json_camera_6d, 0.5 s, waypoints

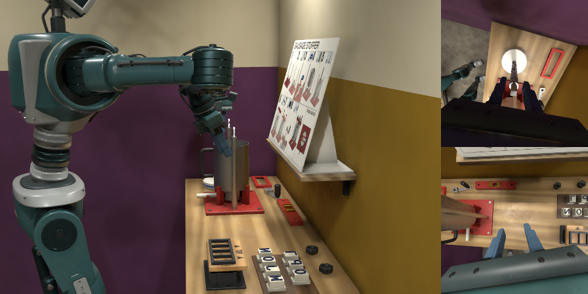R 11 10 1376, 41 86 31, 32 19 -93, 40. L -13 -65 1843, 1 98 19, 100 -3 9, 34. Base. Camera 1326, -1 -98 -20
{"right": {"position": [0.011, 0.010, 1.376], "rotation": [0.857, -0.476, 0.197, 0.316, 0.186, -0.930], "gripper": 0.040}, "left": {"position": [-0.013, -0.065, 1.843], "rotation": [-0.090, -0.189, 0.978, 0.996, -0.029, 0.086], "gripper": 0.034}, "base": [0.000, 0.000, 0.000]}

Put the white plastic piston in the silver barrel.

{"right": {"position": [0.011, 0.010, 1.376], "rotation": [0.857, -0.476, 0.197, 0.316, 0.186, -0.930], "gripper": 0.040}, "left": {"position": [-0.011, -0.029, 1.852], "rotation": [-0.090, -0.199, 0.976, 0.996, -0.032, 0.085], "gripper": 0.030}, "base": [0.000, 0.000, 0.000]}
